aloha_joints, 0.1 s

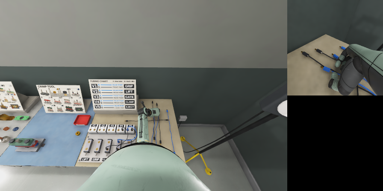R joints -1 10 83 -36 -69 95, 650 -98 14, 37 6 -93, 16 -99 0, 9, tips 22 36 129, 23 77 131, 8 52 89, -13 49 80. Torso joints 705. Base. Head 0 49. Camera 108 0 903, 66 0 -75, 0 -100 0
[-0.014, 0.168, 1.441, -0.630, -1.207, 1.659, 0.08, 0.022, 0.036, 0.129, 0.023, 0.077, 0.131, 0.008, 0.052, 0.089, -0.013, 0.049, 0.080, 0.705, 0.000, 0.000, 0.000, 0.001, 0.851]

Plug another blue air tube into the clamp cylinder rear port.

[-0.014, 0.171, 1.411, -0.636, -1.184, 1.677, 0.08, 0.022, 0.036, 0.129, 0.023, 0.076, 0.131, 0.008, 0.052, 0.089, -0.013, 0.049, 0.080, 0.705, 0.000, 0.000, 0.000, 0.002, 0.852]
